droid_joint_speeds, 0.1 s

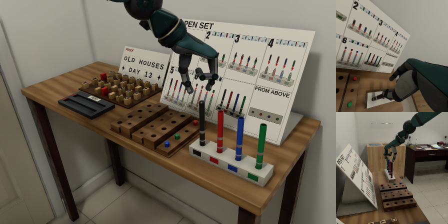R joints 18 31 94 17 0, 667 -177 978, 0 0 -100, 95 -30 0, 16, tips 15 25 125, 15 69 125, 6 43 74. Torso joints 605. Camera 322 -692 1257, 39 78 -48, 88 -48 -7

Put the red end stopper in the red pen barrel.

[-0.23, 0.24, -0.07, -0.17, -0.02, 0.82, 0.000, 0.000, 0.000, 0.000, 0.000, 0.000, 0.000, 0.000, 0.000, 0.000]
